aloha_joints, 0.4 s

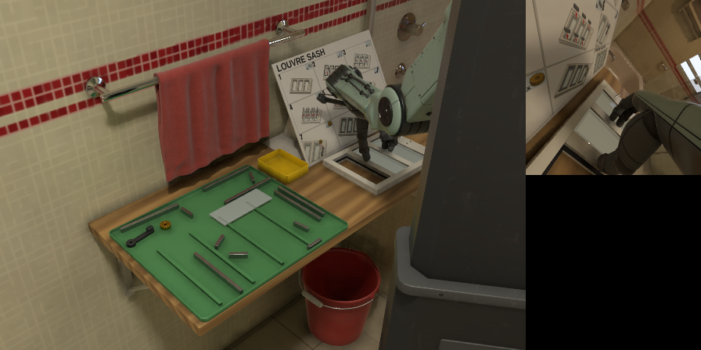R joints -25 30 52 -40 -79 68, 669 129 42, -15 -18 -97, 76 -65 0, 68, tips 19 13 149, 31 102 150, 8 99 150, -13 49 75. Torso joints 760. Base. Camera -695 205 832, 82 15 -55, 18 -98 0
[-0.430, 0.531, 0.901, -0.696, -1.387, 1.178, 0.59, 0.019, 0.013, 0.149, 0.031, 0.102, 0.150, 0.008, 0.099, 0.150, -0.013, 0.049, 0.075, 0.760, 0.000, 0.000, 0.000]

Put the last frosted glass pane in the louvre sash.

[-0.411, 0.382, 1.238, -0.623, -1.410, 1.055, 0.58, 0.019, 0.013, 0.149, 0.031, 0.099, 0.151, 0.008, 0.099, 0.150, -0.013, 0.048, 0.079, 0.760, 0.000, 0.000, 0.000]
